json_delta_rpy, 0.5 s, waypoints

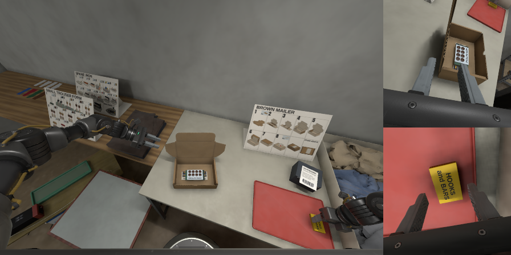R 244 -590 856, 0 0 -100, -26 -97 0, 62. L 571 178 1007, -3 -87 -49, -100 -1 7, 35. Base. Head 0 48. Camera 129 0 1619, 67 0 -74, 0 -100 0

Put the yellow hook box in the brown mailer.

{"right": {"position": {"x": 0.9, "y": 0.7, "z": -37.3}, "rotation": {"roll": 0.0, "pitch": 0.0, "yaw": -0.1}, "grip": 0.34}, "left": {"position": {"x": 0.2, "y": 0.1, "z": -0.2}}}
